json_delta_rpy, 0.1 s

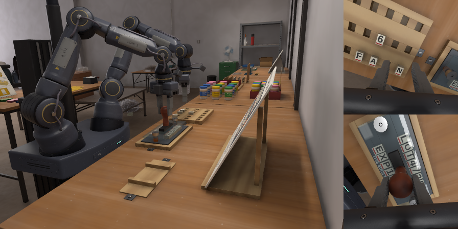R 399 78 107, 0 0 -100, 95 -30 0, 38. L 403 315 112, 0 0 -100, 29 -96 0, 38. Base. Camera 799 -828 361, -37 89 -26, 93 37 -4

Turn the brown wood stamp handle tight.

{"right": {"grip": 0.44}}
